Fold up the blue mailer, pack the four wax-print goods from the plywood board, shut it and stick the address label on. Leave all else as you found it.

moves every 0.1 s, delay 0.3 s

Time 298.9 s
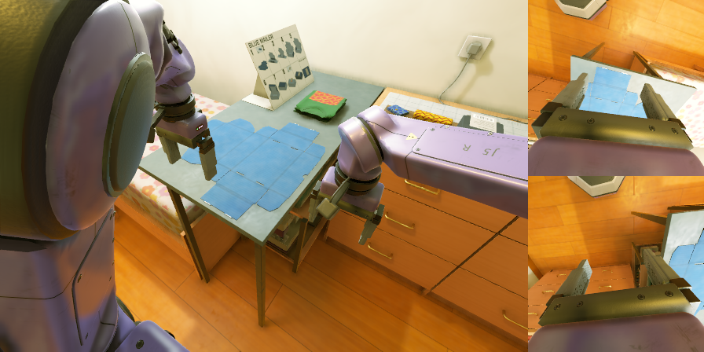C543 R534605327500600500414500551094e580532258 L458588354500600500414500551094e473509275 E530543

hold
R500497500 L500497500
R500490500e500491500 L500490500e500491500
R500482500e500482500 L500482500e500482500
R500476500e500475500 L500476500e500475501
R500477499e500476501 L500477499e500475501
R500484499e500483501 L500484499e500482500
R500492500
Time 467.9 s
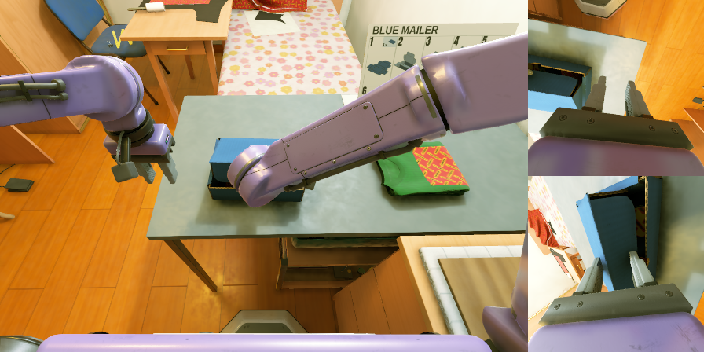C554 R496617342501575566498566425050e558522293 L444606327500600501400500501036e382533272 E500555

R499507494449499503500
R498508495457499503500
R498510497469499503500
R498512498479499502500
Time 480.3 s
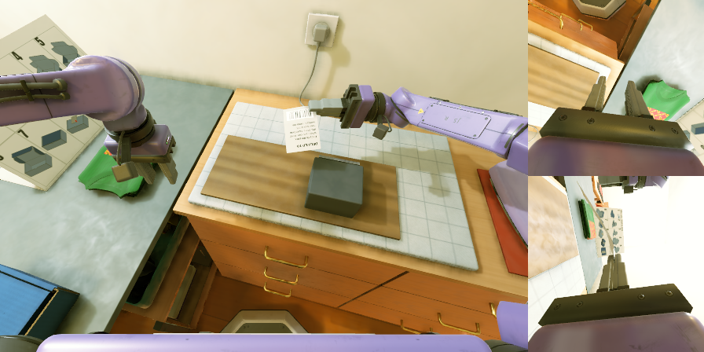C554 R523594369400500500500401489000e607563294 L444606327500600500400500501036e383533274 E500555

B500500565
B500500570
B500500574
L499500499 B500500578
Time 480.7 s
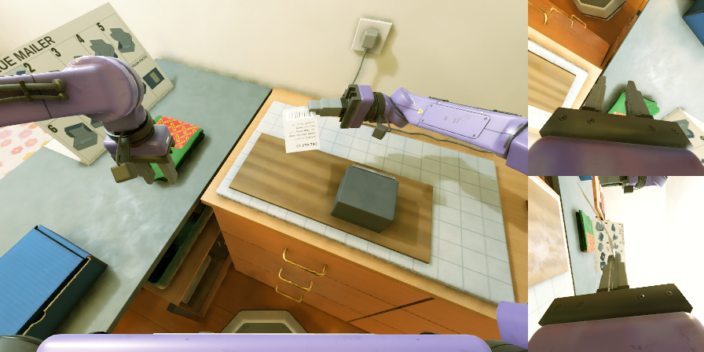C554 R523594369400500500500401489000e606564296 L443606326500600500400500501036e382533272 E500555

R499499500 B500500581
B500500583
B500500584
L500499500 B500500584
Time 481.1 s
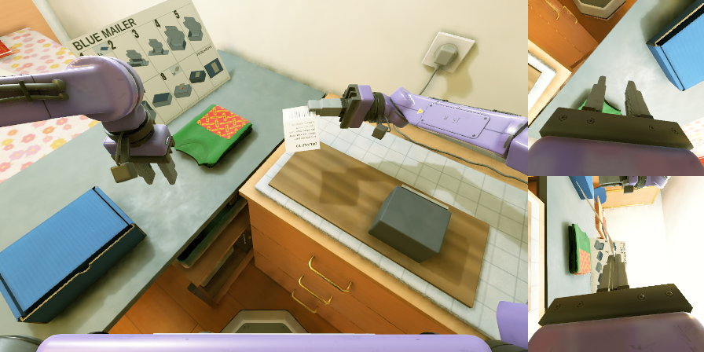C554 R522594369400500500500401489000e605564296 L443606326500600500400500501036e382533271 E500555

R500500499 B500500584
B500500583
B500500581
B500500579
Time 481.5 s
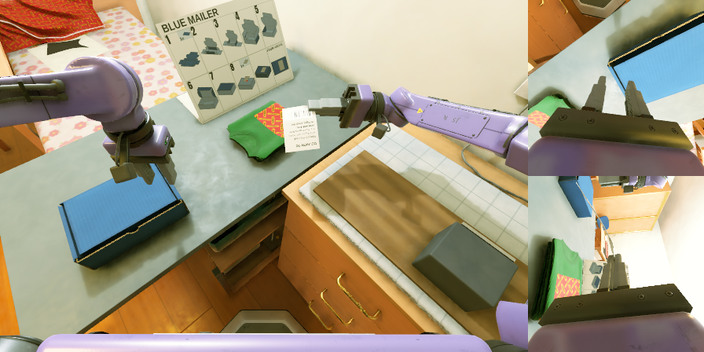C554 R522594369400500500500401489000e605563296 L443606326500600500400500501036e382533271 E500555

B500500576
B500500572
B500500567
B500500562
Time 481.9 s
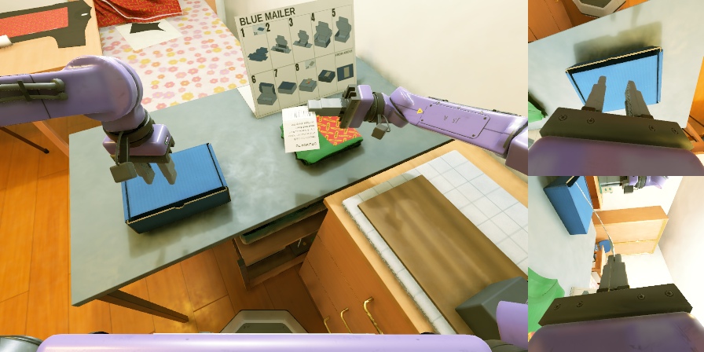C554 R522594369400500500500401489000e608563293 L443606326500600500400500501036e383533275 E500555

B500500557
R501500500 B500500551
L501500500 B500500544
B500500537
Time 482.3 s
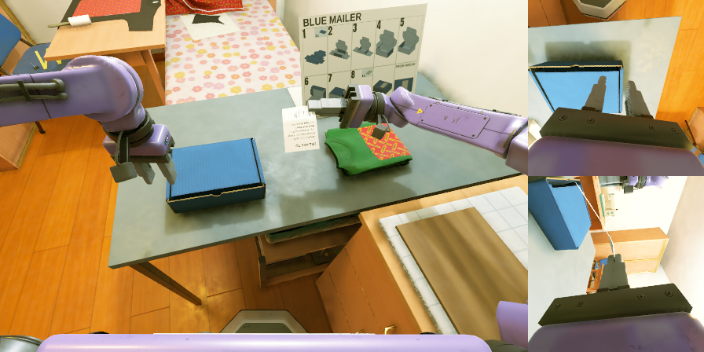C554 R522594369400500500500401489000e606564296 L443606326500600500400500501036e382533272 E500555

R502500500 B500500529
B500500522
L501500500 B500500514
R502500499 B500500507
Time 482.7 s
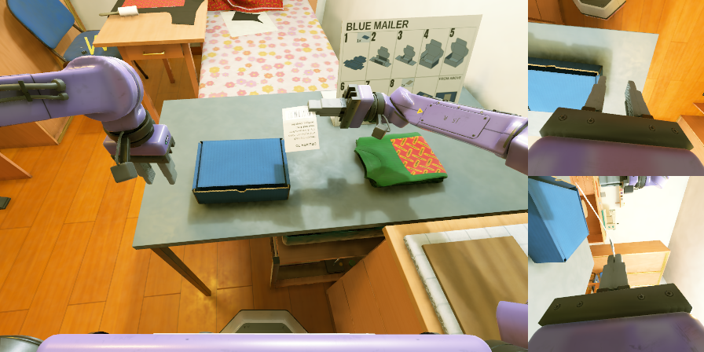C554 R522594369400500500500401489000e606564295 L443606326500600500400500501036e383533273 E500555

hold
hold
hold
L500500500
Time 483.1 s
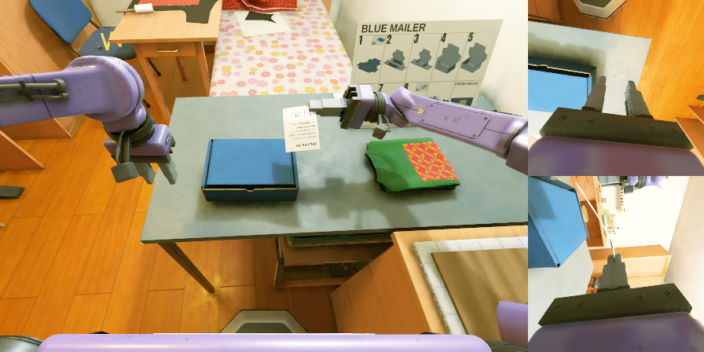C554 R523594369400500500500401489000e606564296 L444606326500600500400500501036e382533272 E500555

hold
hold
R484505499502500500500
R467509498504500500500
R453513496506499500500
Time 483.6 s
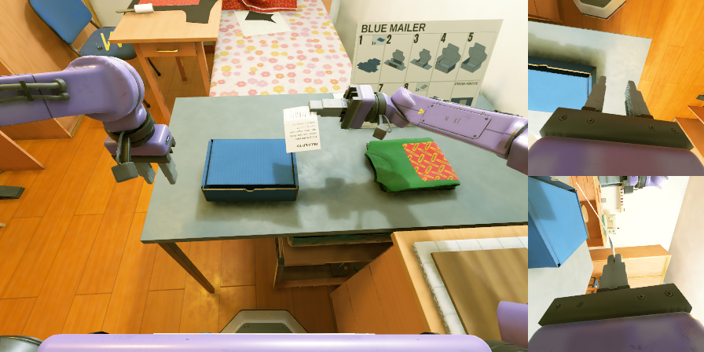C554 R523594369400500500500401489000e606564296 L444606327500600500400500501036e382533272 E500555

R448515496507499500500
R451520496506499500500
R457526496505500500500 L504500501
R470531497 L524500510
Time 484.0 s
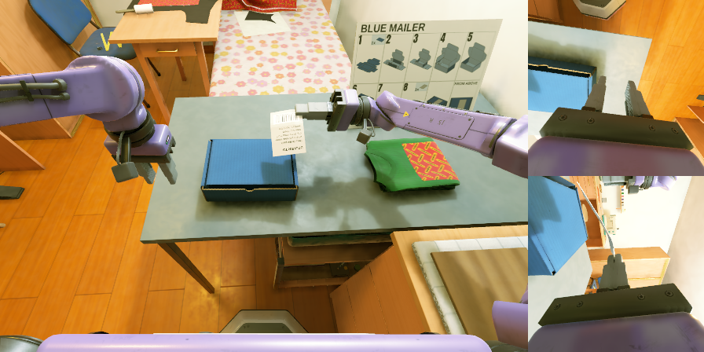C554 R511597368400500499500401484000e601565300 L444606327500600500400500501036e382533272 E500555

R481533498 L546500521
R492532500 L565500529500499500500e556482546
R498529500 L575500533e564487548
R500525500 L578500533e567494546
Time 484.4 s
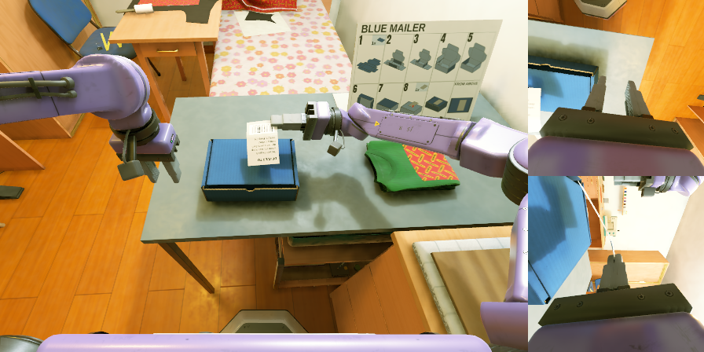C554 R500606368400500499500402479000e596570304 L449606329499600500400499501036e388530277 E500555

R499522499 L577503531e568501542
R499519499 L571514526e563508537
R500517500 L563526520e556515532
R500513501 L550535513500499499500e544518526
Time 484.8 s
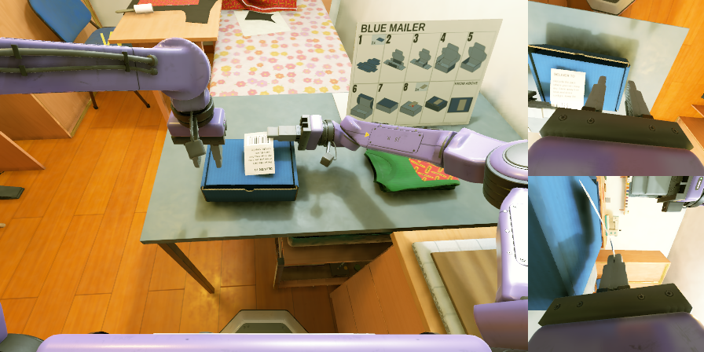C554 R498615367400500499500402479000e593575305 L472606340498600499400498500036e409527291 E500555

R499509500 L536538506e532518520
R499505500 L521535502e519516514
L510531500
L503525500501500499500
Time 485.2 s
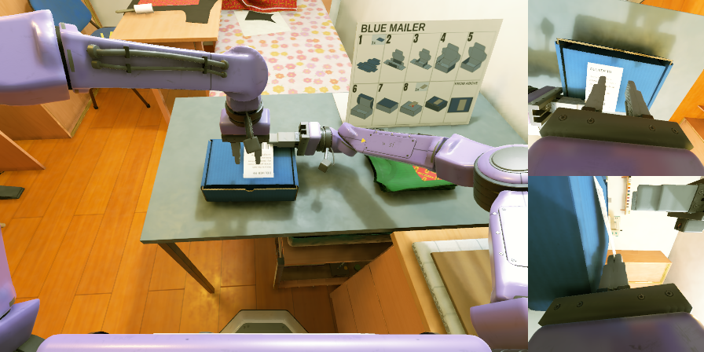C554 R498620367400500499500402479000e591578306 L490615345499600499400499500036e425532301 E500555

L501521500
L500513500
hold
hold
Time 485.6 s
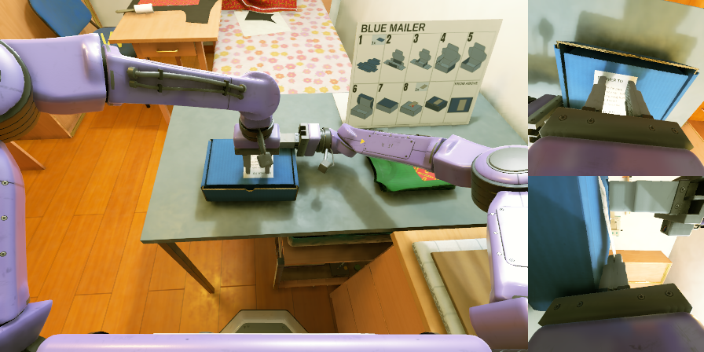C554 R498620368400500499500402479000e592578306 L493624345499600499400499500036e428535304 E500555

hold
R500499500500500500514
R500497500500500500508
hold
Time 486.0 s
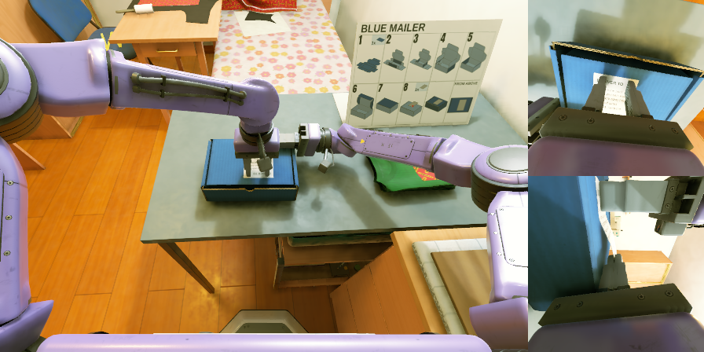C554 R498620368400500499500402479000e591578306 L493626345500600500400500500036e428536304 E500555

R501500502
R506500502
R514499503 L500501502
R524498503 L500493503
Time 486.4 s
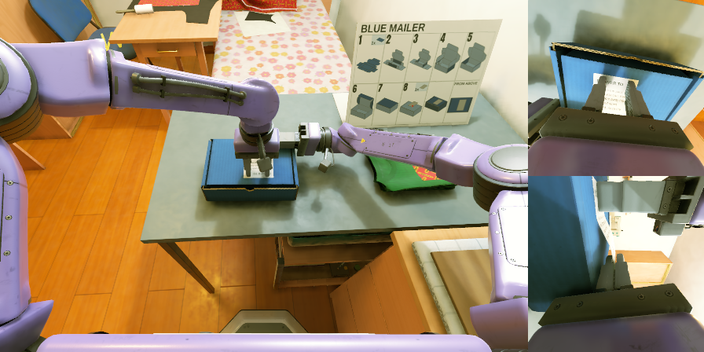C554 R498619368400501499500402479006e592577306 L493625345500600500400500500036e428536304 E500555

R535495503 L500485506
R548487501 L500486514
R560475500501500500530 L500493521
R565460500 L500506519e505512508
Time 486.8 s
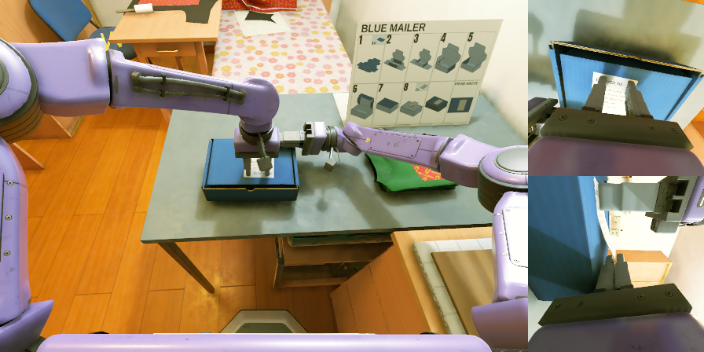C554 R505619368400500500500402479006e595577304 L493624345500600500400500500036e428535303 E500555

R561452500 L500514512e503513508
R542461500 L500514505
R523476499 L500507501
R508490499 L499494502
